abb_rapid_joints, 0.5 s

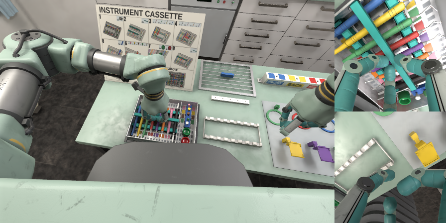R joints 70 80 -67 137 -129 116 4, 313 -358 124, 0 0 -100, -97 -24 0, 10, tips 0 0 147, 17 10 108, -17 9 108. L joints 82 22 -98 121 -134 103 58, 374 49 40, 0 1 -100, 99 -16 0, 8, tips 0 16 147, 10 -6 144, -8 -5 145. Torso joints 419. Base. Head 2 59. Camera 94 0 554, 51 2 -86, 3 -100 0
T_ROB_R: MoveAbsJ [70.0,79.8,-66.9,137.1,-129.0,116.2,3.7], vmax, fine, tool0;
T_ROB_R: g_MoveTo 9.5;
T_ROB_R: Set_thumb [0.0,0.0,146.6];
T_ROB_R: Set_index [16.6,9.7,108.2];
T_ROB_R: Set_middle [-16.6,9.4,108.4];
T_ROB_L: MoveAbsJ [82.3,22.2,-97.5,120.9,-133.9,102.7,58.4], vmax, fine, tool0;
T_ROB_L: g_MoveTo 8.4;
T_ROB_L: Set_thumb [0.0,16.1,146.5];
T_ROB_L: Set_index [9.7,-5.6,144.4];
T_ROB_L: Set_middle [-7.9,-5.1,144.5];
Set_torso [419.1];
Set_base [0.0,0.0,0.0];
Set_head [1.8,58.9];

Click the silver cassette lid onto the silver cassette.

T_ROB_R: MoveAbsJ [70.0,79.8,-66.9,137.2,-129.0,116.3,3.7], vmax, fine, tool0;
T_ROB_R: g_MoveTo 10.1;
T_ROB_R: Set_thumb [0.0,0.5,146.9];
T_ROB_R: Set_index [16.9,9.2,108.5];
T_ROB_R: Set_middle [-16.9,9.8,108.7];
T_ROB_L: MoveAbsJ [88.7,30.7,-95.5,127.5,-127.4,103.6,48.6], vmax, fine, tool0;
T_ROB_L: g_MoveTo 28.0;
T_ROB_L: Set_thumb [0.0,21.5,146.5];
T_ROB_L: Set_index [17.8,-10.1,146.0];
T_ROB_L: Set_middle [-17.5,-9.7,146.2];
Set_head [1.6,58.8];
